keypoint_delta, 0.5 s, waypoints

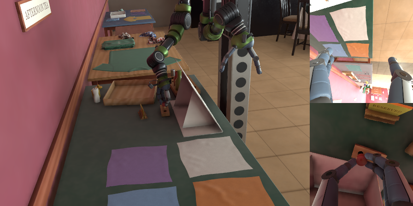R 4 667 1420, -1 100 2, -48 -2 88, 17, tips 0 -18 145, 12 16 147, -12 15 146. L 318 400 1120, -14 89 -44, 99 9 -12, 126, tips 0 75 145, 12 -74 147, -12 -74 147. Base. Camera 743, -3 42 90, 100 7 0

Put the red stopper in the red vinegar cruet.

R466445560494500512508500486t500515495i500486495m500489496 L500500500 B500500500
